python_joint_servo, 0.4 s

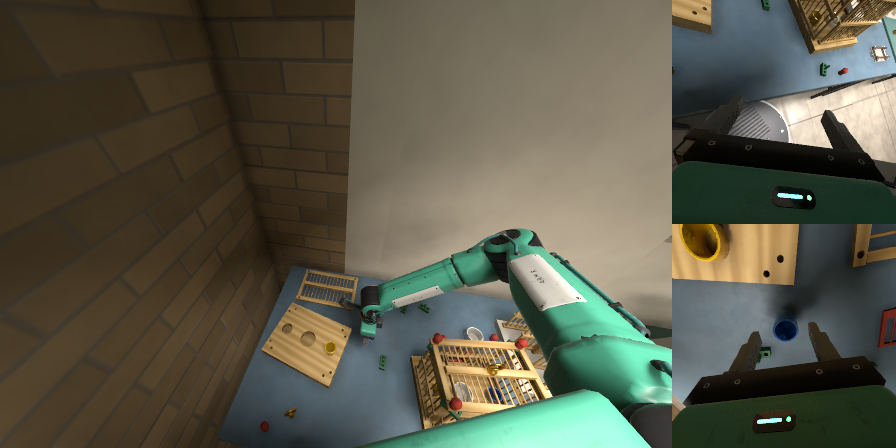R joints 70 34 -122 96 -117 51 -172, 476 -186 77, 1 0 -100, 93 -36 1, 66. L joints -44 31 -44 131 3 -36 4, 114 15 168, 30 -66 -69, -70 -64 32, 110. Torso joints 851. Base. Head -10 40. Camera 136 -15 892, 75 -13 -65, -17 -98 0
right.servo_j([1.223, 0.585, -2.127, 1.669, -2.042, 0.895, -3.001])
right.gripper.move(0.066)
left.servo_j([-0.772, 0.544, -0.768, 2.294, 0.059, -0.623, 0.068])
left.gripper.move(0.110)
torso.move(0.851)
base.move(0.000, 0.000, 0.000)
head.move(-0.176, 0.700)

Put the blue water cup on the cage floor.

right.servo_j([1.206, 0.568, -2.157, 1.624, -2.046, 0.850, -3.004])
left.servo_j([-0.772, 0.545, -0.768, 2.296, 0.060, -0.624, 0.068])
